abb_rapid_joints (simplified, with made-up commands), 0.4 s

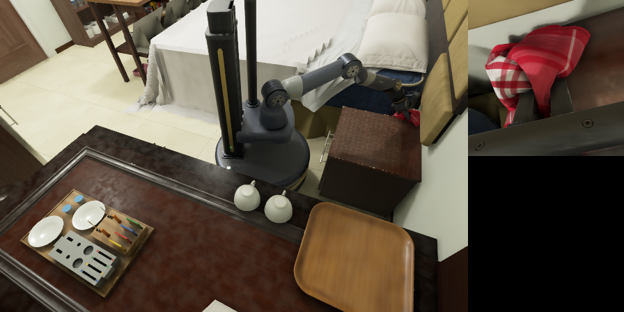R joints -17 81 34 -40 37 62, 821 142 22, 63 -21 -75, -32 -95 -1, 11. Torso joints 95. Base. Camera 33 -1028 996, -13 64 -75, 99 11 -8
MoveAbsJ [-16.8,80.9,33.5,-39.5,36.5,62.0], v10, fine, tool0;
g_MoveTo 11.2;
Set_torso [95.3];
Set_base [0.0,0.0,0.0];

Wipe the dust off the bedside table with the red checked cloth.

MoveAbsJ [-16.7,76.6,36.7,-17.2,49.2,45.0], v300, fine, tool0;
g_MoveTo 5.9;
Set_base [-0.1,0.0,0.0];
